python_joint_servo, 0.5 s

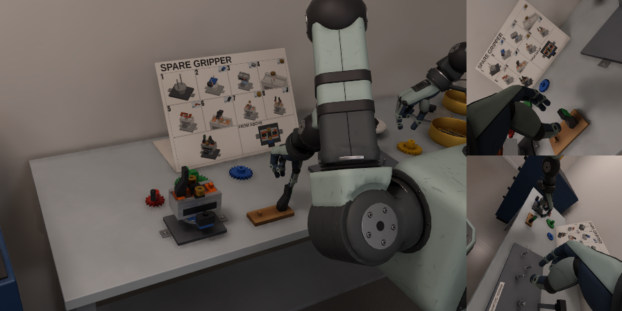R joints 160 64 28 111 45 -38 -100, 431 -282 1018, 0 -1 -100, 42 91 -1, 10, tips 12 23 104, 12 56 105, 5 37 62, -8 34 55. L joints 146 -9 34 123 29 11 26, 461 47 923, 1 0 -100, -100 0 -1, 34, tips 13 -16 105, 20 -63 106, 5 -62 105, -8 -34 55. Torso joints 692. Base. Camera -292 611 1520, 75 -42 -51, -46 -89 6
right.servo_j([2.790, 1.110, 0.482, 1.945, 0.786, -0.667, -1.741])
right.gripper.move(0.010)
right.move_thumb(0.012, 0.023, 0.104)
right.move_index(0.012, 0.056, 0.105)
right.move_middle(0.005, 0.037, 0.062)
right.move_ring(-0.008, 0.034, 0.055)
left.servo_j([2.548, -0.153, 0.589, 2.151, 0.512, 0.188, 0.452])
left.gripper.move(0.034)
left.move_thumb(0.013, -0.016, 0.105)
left.move_index(0.020, -0.063, 0.106)
left.move_middle(0.005, -0.062, 0.105)
left.move_ring(-0.008, -0.034, 0.055)
torso.move(0.692)
base.move(0.000, 0.000, 0.000)

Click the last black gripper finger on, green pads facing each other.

right.servo_j([2.789, 1.109, 0.483, 1.944, 0.785, -0.667, -1.741])
right.move_index(0.012, 0.055, 0.105)
right.move_ring(-0.008, 0.034, 0.056)
left.servo_j([2.486, -0.179, 0.566, 2.143, 0.512, 0.246, 0.465])
left.move_ring(-0.008, -0.033, 0.055)
